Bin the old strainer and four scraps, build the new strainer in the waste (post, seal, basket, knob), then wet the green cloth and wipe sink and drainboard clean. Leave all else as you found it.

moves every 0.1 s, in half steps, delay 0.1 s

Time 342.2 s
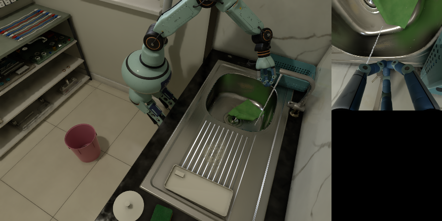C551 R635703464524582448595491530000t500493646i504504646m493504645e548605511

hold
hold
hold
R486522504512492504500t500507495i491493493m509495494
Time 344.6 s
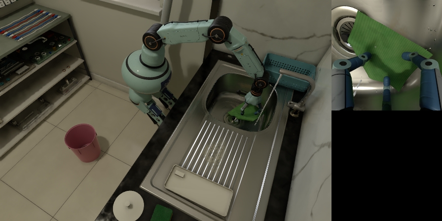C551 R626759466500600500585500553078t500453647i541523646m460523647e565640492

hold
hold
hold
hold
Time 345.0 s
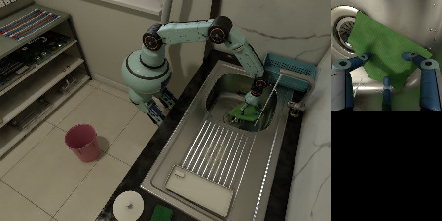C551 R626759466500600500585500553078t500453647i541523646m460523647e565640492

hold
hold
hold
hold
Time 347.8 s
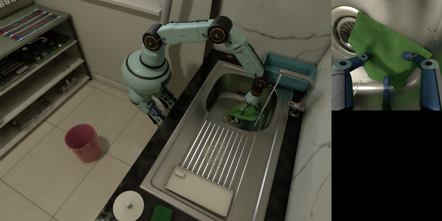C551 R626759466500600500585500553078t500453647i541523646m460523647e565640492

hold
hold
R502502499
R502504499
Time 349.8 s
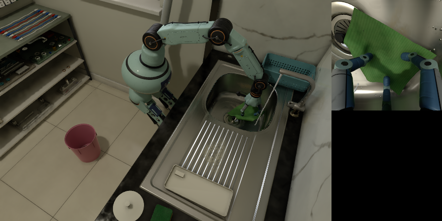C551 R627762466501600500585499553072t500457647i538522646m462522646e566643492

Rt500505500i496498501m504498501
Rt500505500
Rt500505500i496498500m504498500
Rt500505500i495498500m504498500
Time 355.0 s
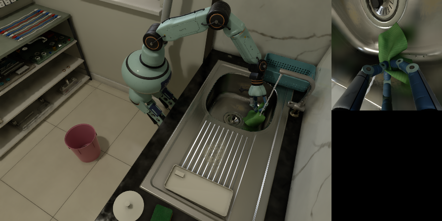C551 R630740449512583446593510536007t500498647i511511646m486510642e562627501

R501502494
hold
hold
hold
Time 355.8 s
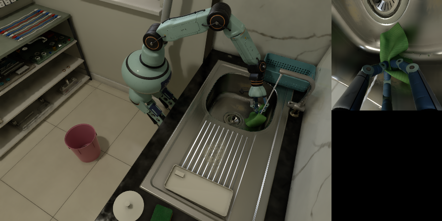C551 R630741448513581443593510535006t500498647i511511646m486510642e563629501

hold
hold
hold
hold
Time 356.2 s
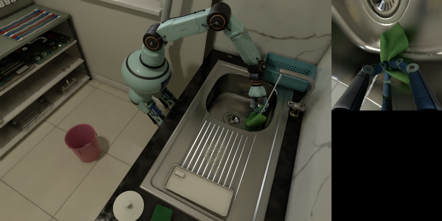C551 R630741448513581443593510535006t500498647i511511646m486510642e563629501

hold
hold
hold
hold
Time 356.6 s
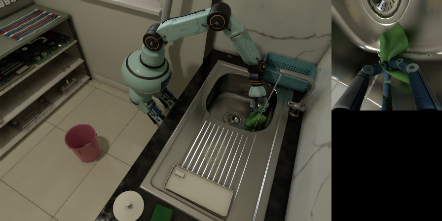C551 R630741448513581443593510535006t500498647i511511646m486510642e563629501

hold
hold
hold
hold
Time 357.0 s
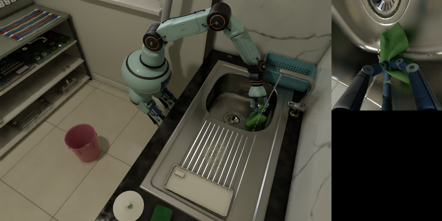C551 R630741448513581443593510535006t500498647i511511646m486510642e563629501

hold
hold
hold
hold
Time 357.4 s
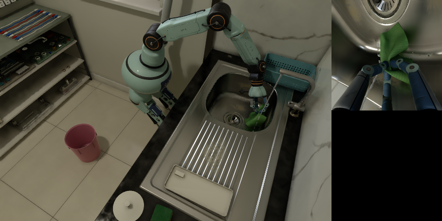C551 R630741448513581443593510535006t500498647i511511646m486510642e563629501

hold
hold
hold
hold
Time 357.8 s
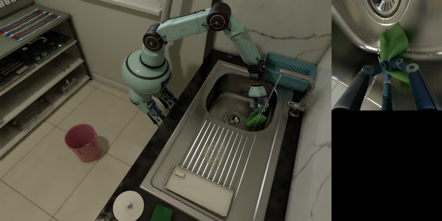C551 R630741448513581443593510535006t500498647i511511646m486510642e563629501

hold
hold
hold
hold
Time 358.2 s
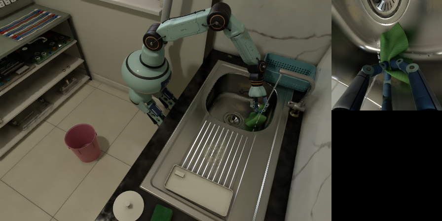C551 R630741448513581443593510535006t500498647i511511646m486510642e563629501

hold
hold
R493492500507500500500
R483484503516498499500
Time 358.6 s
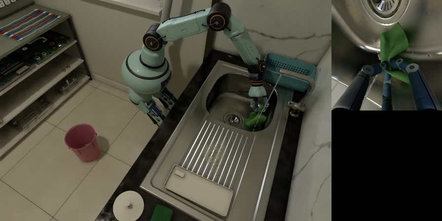C551 R630741448512581443593510535006t500498647i511511646m486510642e563629501

R474476504523496500500
R473472505531494500500
R472470503533494501500
R472468501533494501500
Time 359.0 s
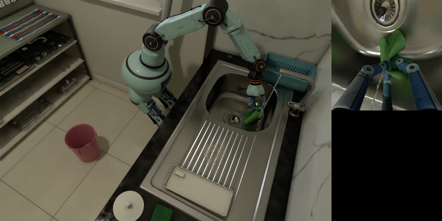C551 R625736449514591460592503539006t500498646i511511646m486510642e557621498

R471456492532494495500
R470440478529494489500
R471428464524492485500
R472422454520492483500
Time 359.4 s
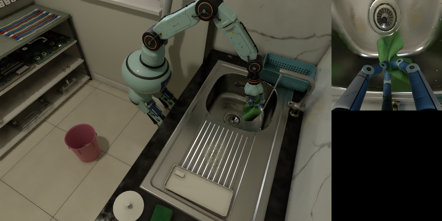C551 R618725447520596481590489543006t500499646i511511647m486510641e548612494

R477418451520492483500
R483420449521492480500
R495432449522492479500
R509444450521492477500
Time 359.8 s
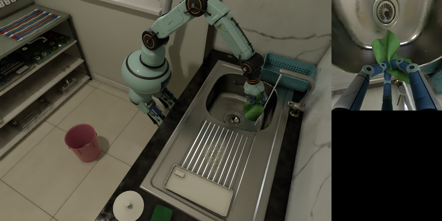C551 R614708437535594497584470545006t500499646i511511647m487510641e537605489

R523458453522494475500
R532470457521496473500
R539476460521496473500m514489491
R543480462521496473500
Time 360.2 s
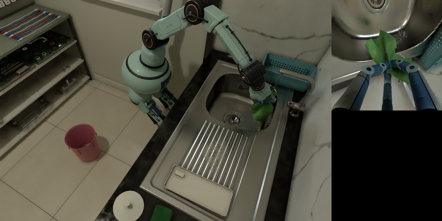C551 R620699427551585514575448542007t500499646i511511647m487511641e536610480

R545484463521496473500
R544490464521496473500
R545500470519496477500
R547508478515498482500
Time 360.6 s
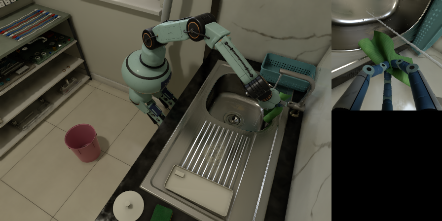C551 R631695420565571528562429534007t500499646i511512647m487511642e538624469

R545516486511500487500
R544522492508500490500i470477476
R545526493508498490500
R544528494508498490500
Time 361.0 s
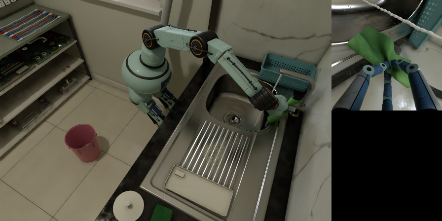C551 R641699417570562535555422529007t500499646i511512647m487511642e543640462

R533524496505500492500
R523516500504500495500
R513508502
hold
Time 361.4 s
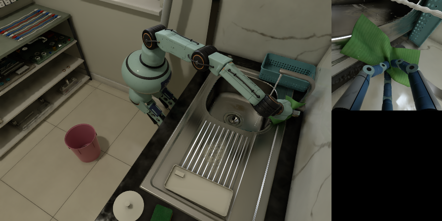C551 R648703417572558538551419527007t500500646i511512647m487511642e546657459

R502500499
hold
hold
hold
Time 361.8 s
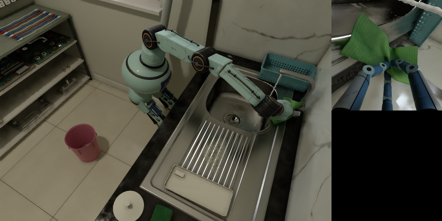C551 R648703417573558538551418527007t500500646i511512647m487511642e546659459

hold
hold
hold
R502496503
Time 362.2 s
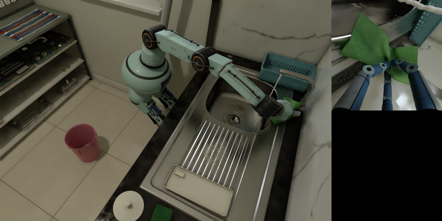C551 R648703417573558538551418527007t500500646i511512647m487511642e546659459

R501492506
R504490510
R507488512
R507486512
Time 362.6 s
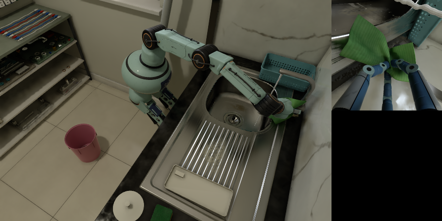C551 R649702418573558537551418527007t500499646i511512647m487511642e546656460

R505488511
R505486511
R506488510
R506490510
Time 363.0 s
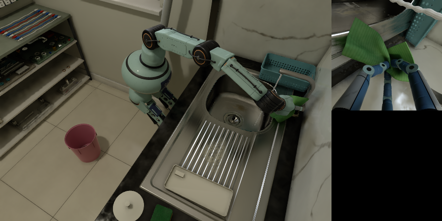C551 R650699420573558538551418527006t500499646i511511648m487511642e547652461

R506490510
R506490510
R506492510
R504496510
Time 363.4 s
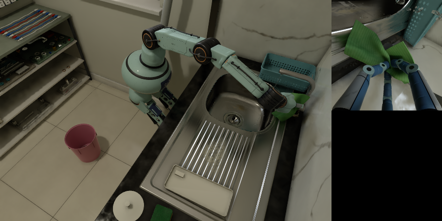C551 R651697422573558537551418527006t500499646i511511648m487511642e547649462

R502496508
hold
hold
hold
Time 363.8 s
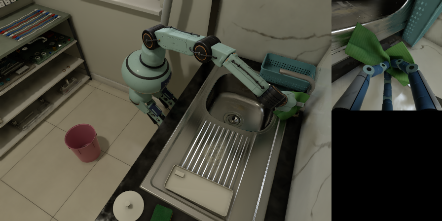C551 R651696423573558537551418527006t500499646i511512648m487511642e548648463

hold
hold
R490500492
R478500483
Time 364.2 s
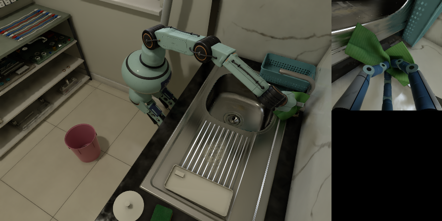C551 R651696423573558538551418527007t500499646i511512648m487511642e548648463

R462498476499502503500
R446496477498504508500
R431494491494508518500
R419494510491510527500
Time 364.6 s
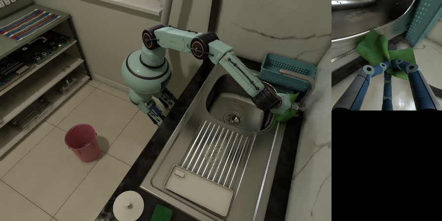C551 R641696419571561535555421526007t500499646i511512648m487511642e544642462

R415498519489512532500
R420506519488512533500
R432518519488512533500
R443530518488514533500
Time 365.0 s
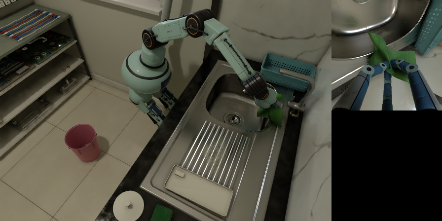C551 R623697422558578523574438526006t500499646i511511647m487511642e537620471

R451540520488516533500
R454548521486518534500
R456550520487518532500
R458550519487516532500
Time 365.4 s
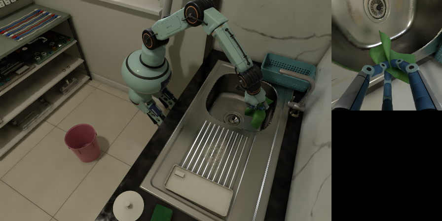C551 R612707426540591509589459521006t500499646i511511647m487511642e536611478

R466556516488516531500
R476564510490516530500
R490580504496512528500
R499594498501510525500
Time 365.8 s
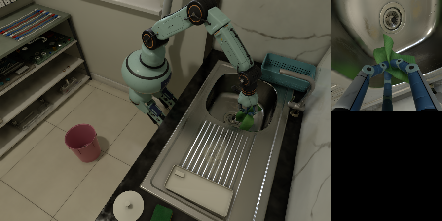C551 R604721428519598498597481512006t500499646i511511647m487511641e539611482

R504598495504510521500
R508596498503508520500
R508586498501506513500
R504580500501504509500
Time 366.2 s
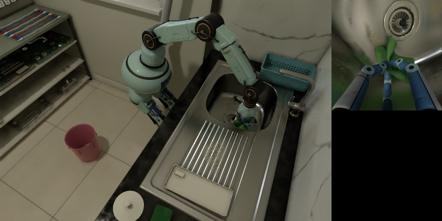C551 R605742428503600500600497505006t500499647i511511647m487510641e549628476

R504566500500502504500
R503558498
R501548497
R500538500
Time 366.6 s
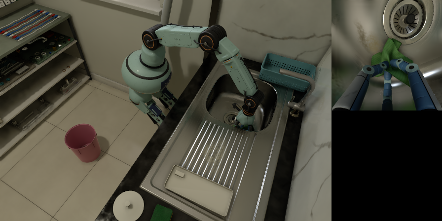C551 R606756427500600501600500504006t500499647i511511647m487510641e553640473

R500528500
R501520502
R501516502498500501500
R500514500
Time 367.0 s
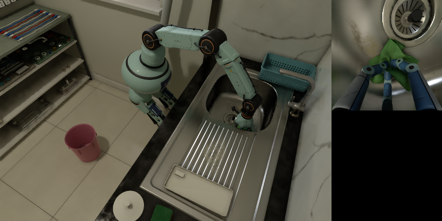C551 R606761427500600500600500504006t500499646i511511647m488511641e554644472

R500514500
hold
hold
R502512511
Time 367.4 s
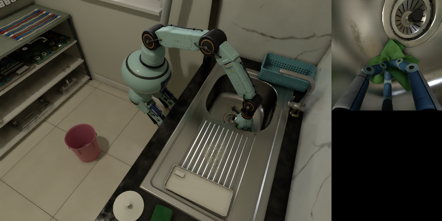C551 R606762427500600500600500504006t500499646i511511647m488511641e555645472

R499512522
R478512530
R453512534
R439510535
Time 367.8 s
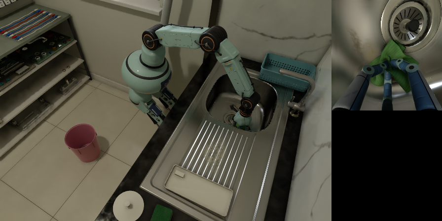C551 R603762432500600499600500504006t500499646i511511647m488511641e554642474

R437508534
R437508534
R437508531
R439506523
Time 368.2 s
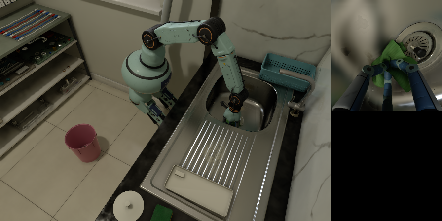C551 R590762439501600499600499504006t500499646i511511647m488511641e551632475

R447506509
R484508489
R524508474
R549510465
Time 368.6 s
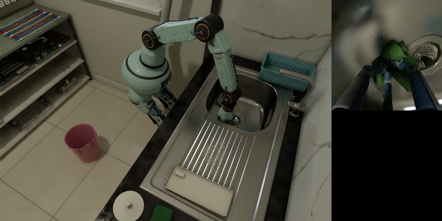C551 R584762439500600500600500504006t500499646i511511647m488511641e548628475

R558510464
R560508463
R561508465
R557506467
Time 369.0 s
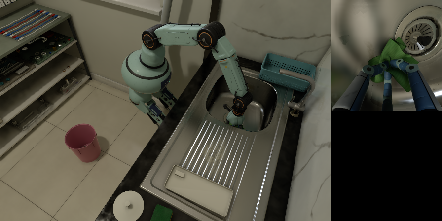C551 R596762431500600500600500504006t500499646i511511647m488511641e551636473

R550506467
R517506473
R479506485
R455508504
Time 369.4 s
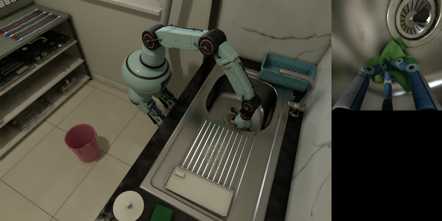C551 R603762426500600500600500504006t500499646i511511647m488511641e554644471

R444510523
R438510533
R437510534
R435510533
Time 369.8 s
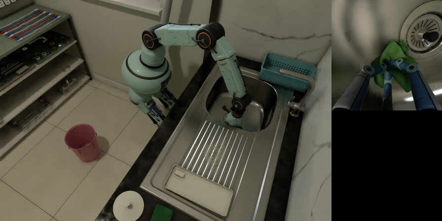C551 R592762430501600499600499504006t500499646i511511647m488511641e550636472

R436510530
R444510516
R458510500
R497510483
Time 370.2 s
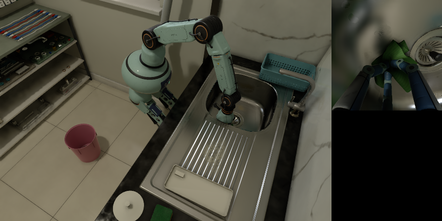C551 R580762434501600499600499504006t500500646i511512647m488511641e546629473

R533510473
R555510467
R560510468
R560510468
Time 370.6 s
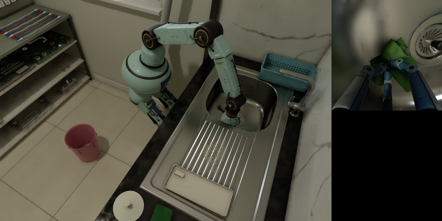C551 R587761429500600500600500504006t500499646i511511647m488511641e548633471

R559510466
R552510463
R539512464
R499512484
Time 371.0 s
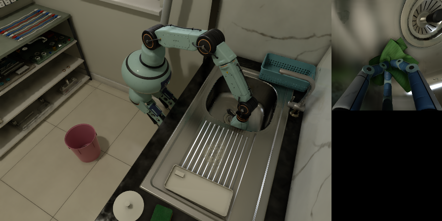C551 R599761422499600500600501504006t500499646i511511647m488511641e551643469

R461510505
R439512519
R431510528
R433510532
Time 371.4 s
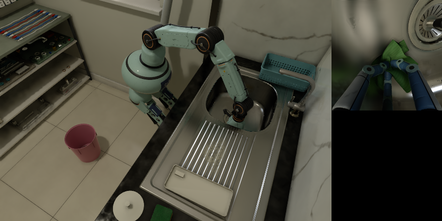C551 R592761423501600499600499504006t500500646i511512647m488511641e549639469

R437510531
R448510527
R463510520
R477510512
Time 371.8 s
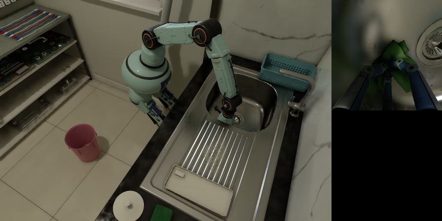C551 R580761429501600499600499504006t500500646i511512647m488511641e545631470

hold
hold
hold
hold
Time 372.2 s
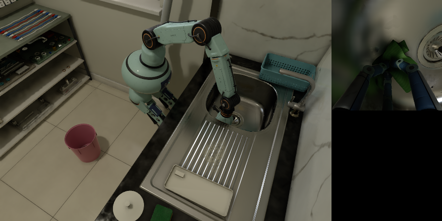C551 R579761429501600499600499504006t500500646i511512647m488511641e545630470

hold
hold
R490510504498508504500
R483510503495516508500
